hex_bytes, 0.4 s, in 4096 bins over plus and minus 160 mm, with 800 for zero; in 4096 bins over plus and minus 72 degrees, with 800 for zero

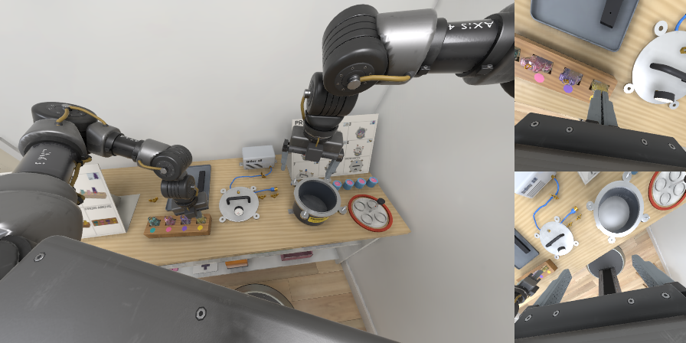R 133 358 308, 0 100 0, 97 0 -25, 110. L -229 617 299, -1 100 6, 97 -1 24, 1. Base. Camera 1492, 0 77 64, 100 0 0

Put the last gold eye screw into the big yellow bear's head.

8008008008008008000008077FE8018037F6806D82800800800
